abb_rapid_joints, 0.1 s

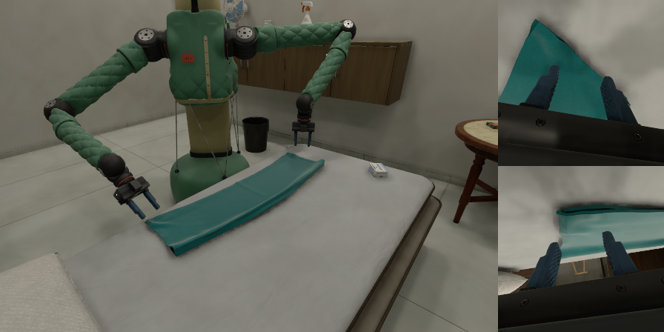R joints 50 45 -73 95 74 -33 -18, 819 -129 51, 39 62 -68, -85 53 -1, 55. L joints 48 101 -94 136 58 -54 30, 324 522 87, 0 0 -100, 26 97 0, 55. Torso joints 375. Camera 1639 200 614, -90 3 -44, 4 100 -2
T_ROB_R: MoveAbsJ [49.6,45.3,-73.5,95.1,73.7,-32.7,-17.6], vmax, fine, tool0;
T_ROB_R: g_MoveTo 55.0;
T_ROB_L: MoveAbsJ [48.3,101.0,-94.2,136.4,58.3,-54.5,30.4], vmax, fine, tool0;
T_ROB_L: g_MoveTo 55.4;
Set_torso [374.8];

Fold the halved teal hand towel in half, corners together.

T_ROB_R: MoveAbsJ [49.8,45.2,-73.4,97.0,70.3,-34.2,-13.1], vmax, fine, tool0;
T_ROB_R: g_MoveTo 51.0;
T_ROB_L: MoveAbsJ [48.2,100.8,-93.5,135.9,58.9,-54.6,27.0], vmax, fine, tool0;
T_ROB_L: g_MoveTo 51.4;
